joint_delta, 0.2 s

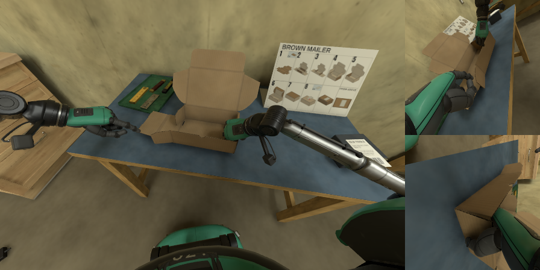R joints 28 60 -35 127 46 -64 -42, 466 -208 840, 51 -37 -78, 20 93 -31, 9, tips 16 37 123, 18 63 125, 4 58 123, -12 54 119, -28 58 109. L joints 33 68 -25 111 105 -62 -48, 460 215 915, 8 -19 -98, -32 92 -20, 0, tips 32 -78 94, 29 -110 122, 5 -41 64, -10 -37 59, -22 -37 54. Torso joints 231. Base. Head -9 43. Camera 142 -13 1276, 62 -11 -78, -15 -99 2

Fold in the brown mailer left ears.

R554470558463652436569509t500494500i500504499m500506500r500507501l500507500 L500499499499499500500500t500500501i500500500m500500500r500500500l500500500 B500500500
